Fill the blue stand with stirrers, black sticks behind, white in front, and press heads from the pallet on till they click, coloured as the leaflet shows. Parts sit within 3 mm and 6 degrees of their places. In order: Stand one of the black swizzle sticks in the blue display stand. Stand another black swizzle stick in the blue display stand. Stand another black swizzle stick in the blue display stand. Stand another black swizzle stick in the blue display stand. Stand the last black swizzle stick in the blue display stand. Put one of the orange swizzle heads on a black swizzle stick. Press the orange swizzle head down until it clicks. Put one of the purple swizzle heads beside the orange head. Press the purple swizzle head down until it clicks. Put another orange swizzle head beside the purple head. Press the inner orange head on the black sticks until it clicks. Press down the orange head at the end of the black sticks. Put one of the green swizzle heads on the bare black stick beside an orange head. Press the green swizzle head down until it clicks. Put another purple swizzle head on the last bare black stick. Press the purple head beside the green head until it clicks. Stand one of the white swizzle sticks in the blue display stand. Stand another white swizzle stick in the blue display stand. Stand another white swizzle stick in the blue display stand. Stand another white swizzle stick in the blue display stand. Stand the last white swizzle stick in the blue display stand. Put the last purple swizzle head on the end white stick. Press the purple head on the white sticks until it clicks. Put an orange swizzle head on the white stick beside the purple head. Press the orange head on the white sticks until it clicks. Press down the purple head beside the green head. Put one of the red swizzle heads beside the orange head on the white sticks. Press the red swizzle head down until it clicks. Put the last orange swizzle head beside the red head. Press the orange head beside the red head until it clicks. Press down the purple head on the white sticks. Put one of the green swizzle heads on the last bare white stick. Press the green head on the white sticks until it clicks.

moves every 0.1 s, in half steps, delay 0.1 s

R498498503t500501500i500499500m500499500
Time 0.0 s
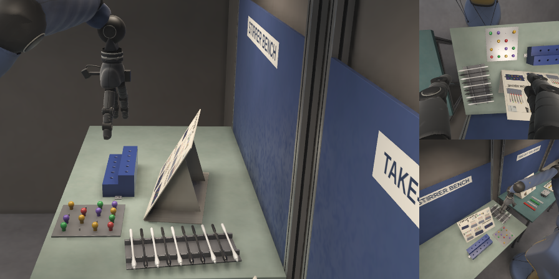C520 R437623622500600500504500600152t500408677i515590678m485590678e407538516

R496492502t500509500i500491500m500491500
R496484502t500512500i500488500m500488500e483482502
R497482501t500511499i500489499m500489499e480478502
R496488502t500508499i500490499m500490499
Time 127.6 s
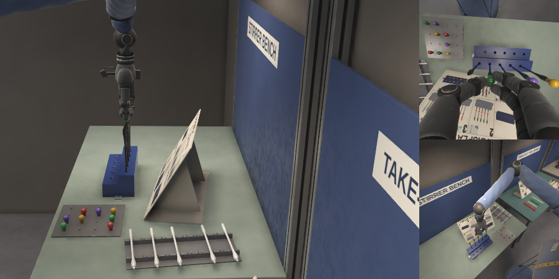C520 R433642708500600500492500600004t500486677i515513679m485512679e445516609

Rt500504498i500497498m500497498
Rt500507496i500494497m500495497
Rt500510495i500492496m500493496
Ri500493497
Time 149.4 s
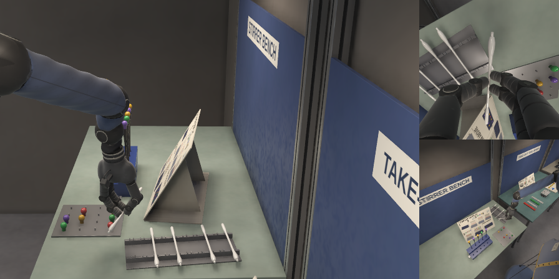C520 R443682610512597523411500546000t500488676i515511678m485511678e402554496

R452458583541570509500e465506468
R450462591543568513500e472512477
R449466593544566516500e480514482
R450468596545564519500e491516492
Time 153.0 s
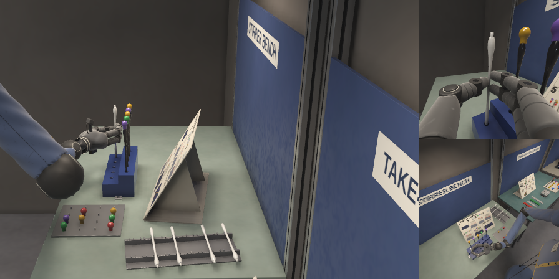C520 R414675749542500591591500458000t500488676i515510678m485511678e409644572

R497538501e493508508
R499540502e491510508
R496530502
R496520502
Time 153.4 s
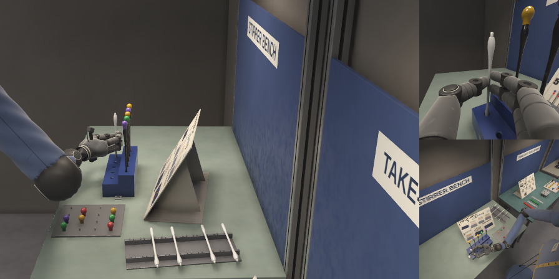C520 R414683749542500591591500458000t500488676i515510678m485511678e407646573

R497508501
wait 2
R497500501
Rt500513495i500490496m500491497
Rt500504498i500497499m500497499
Rt500499500i500501500m500501500
Rt500498500i500502500m500502500
Rt500497500i500503500m500503500
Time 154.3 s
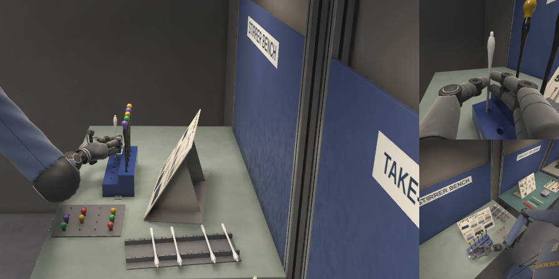C520 R414684749542500591591500458005t500486677i515513678m485513678e406647573

Rt500496500i500504500m500504500
Rt500495500i500505500m500504500
Rt500497500m500504500
hold
hold
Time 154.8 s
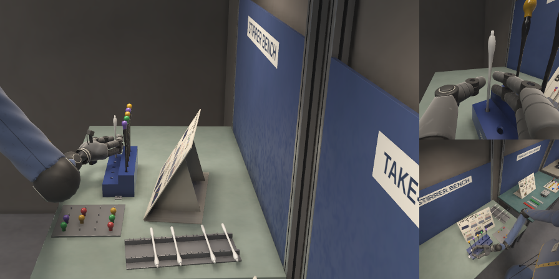C520 R414684749542500591591500458014t500481677i515517678m485518678e406647573

R497498498
R490498481498500499500
R482498460496500495500t500502500i500497500m500497500
R480494434484500484500t500504499i500497499m500497499e511468440
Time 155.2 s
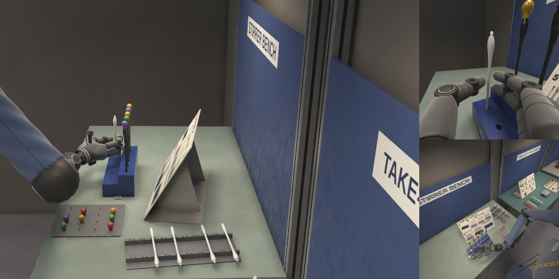C520 R413684745542501591591498458014t500481677i515517678m485518678e405646569

R483490412469498470500t500502500i500498500m500497500e526444423
R495486405455494458500t500505498i500496499m500496499e535422414
R500486403446490449500t500499500i500501500m500501500e539408412
R508482405443486447500t500499501i500500501m500500501e540398414
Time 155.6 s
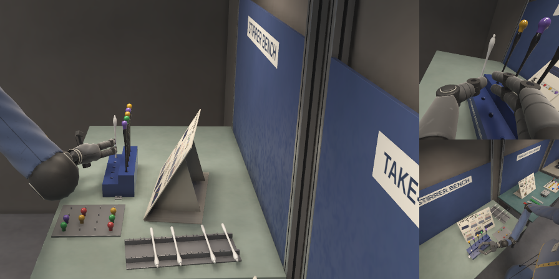C520 R411683725541516590586462467006t500485675i515514677m485514677e411632553

R512482406442482448500i500501501m500501501e537390415
R516482403444478449500e532382412
R522482397444474449500e524374410
R527480396444472452500e515370409
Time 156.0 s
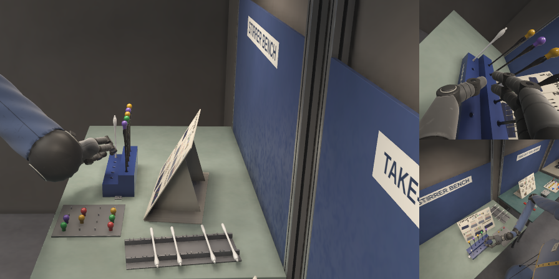C520 R415680704539537584567426501009t500483677i515515678m485515678e417610535

R533480394445470455500e507368412
R537480392446466458500e497366413
R538482393448462459500e488370417
R545482392447458460500e478376421
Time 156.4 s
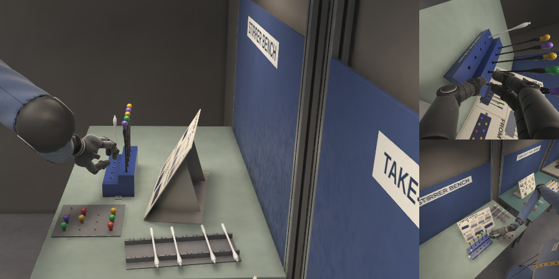C520 R422677681535555576536417543009t500484677i515515678m485515678e416585518

R546484395449458464500e472392431
R550486393450456467500e469402438
R552488394450452467500e468414447
R555488396451450469500e469428457
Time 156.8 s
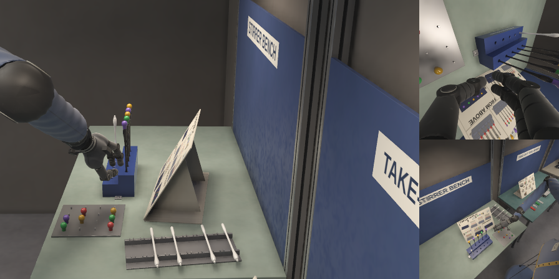C520 R432675659530571564497433575009t500484677i515515678m485515678e410565504

R556492398451448472500e475440467
R558494399452444475500e482446476
R557498401453442478500e488456484
R557500404455440479500e494466494
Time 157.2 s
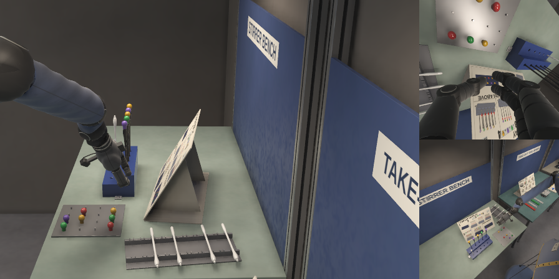C520 R443675637522584550455464582009t500484677i515515678m485515678e405555498

R557504408455438481500e507468504
R558510411456436484500e519470515
R555514416457434487500
R551518423458432492500
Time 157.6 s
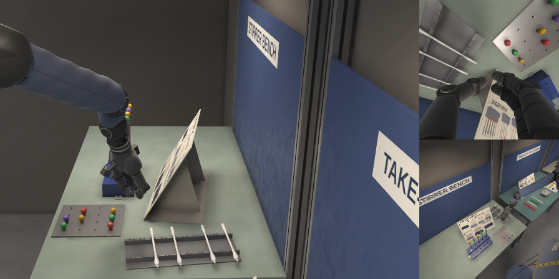C520 R454678617515593532419492558009t500484677i515515678m485515678e406549500

R549522427459428495500
R547530435463428497500e545502546
R542540439465430501500
R535554446468434504500
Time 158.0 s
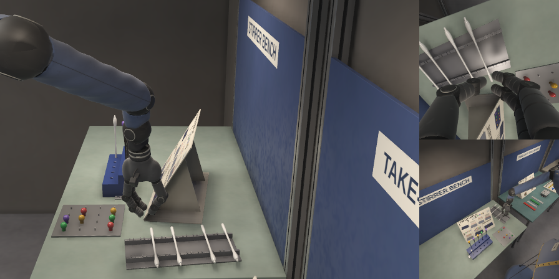C520 R464685602505599513401503511009t500484677i515515678m485515678e414548508

R532560456475446504500
R519558471483464502500e530538540
R507550483490482501500
R500530493
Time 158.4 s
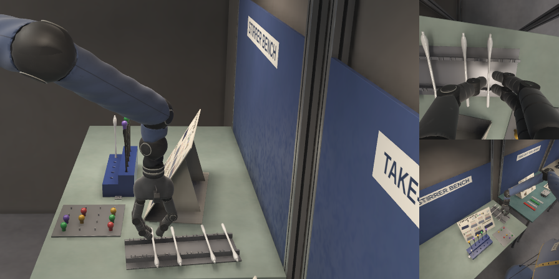C520 R468698595500600501402500482009t500484677i515515678m485515678e421553516

hold
hold
hold
hold
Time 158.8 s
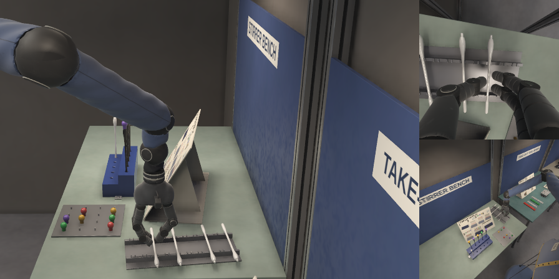C520 R468699595500600500402500482009t500484677i515515678m485515678e422554517

R499514502500498500500
R500528500
R500532500
R499524502
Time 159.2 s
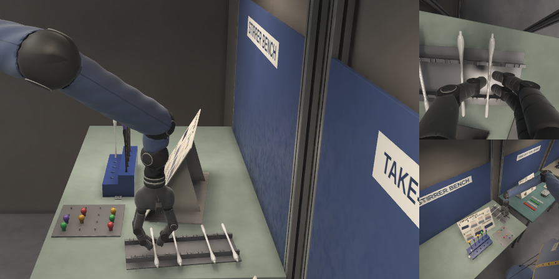C520 R469704594500600500402500481009t500484677i515515678m485515678e423556519

R496514502
R496506500
R497500501
Rt500505500i500495500m500495500
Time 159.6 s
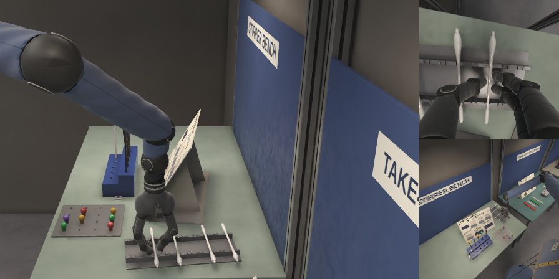C520 R469707595500600500402500481009t500484677i515515678m485515678e423558519

Rt500506500i500494500m500494500
Rt500506500i500494500m500494500
Rt500503499i500497499m500497499
Rt500510495i500492496m500492496
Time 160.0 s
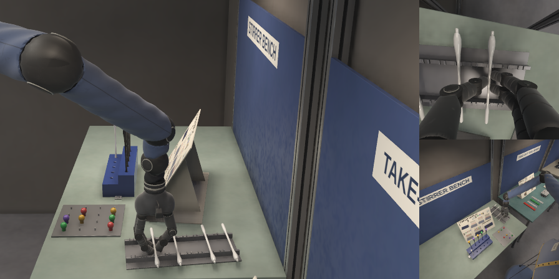C520 R469707595500600500402500481003t500487678i515512679m485512679e423558519

Rt500516492i500488494m500488494
R497494501t500518491i500486494m500486494
R497474501i500486494m500486494
R495450504501504498500
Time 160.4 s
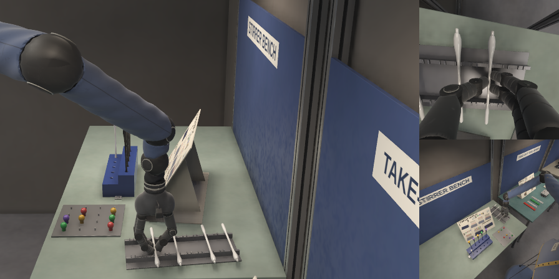C520 R469706595500600500402500481000t500488676i515511678m485511678e423557519

R484426516506520497500
R470414529515536495500e463474451
R460416542522554494500
R454424552528566495500
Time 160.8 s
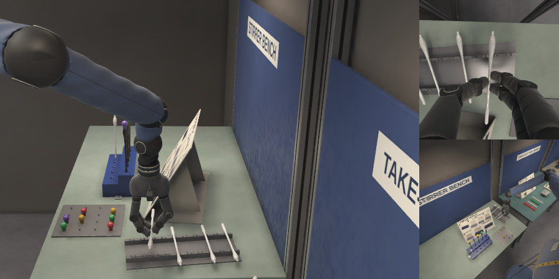C520 R464689600505599509400505506000t500488676i515511678m485511678e415552509

R449440556532572500500
R449446561537572503500
R448450567538572506500
R443454571541570509500e453504457
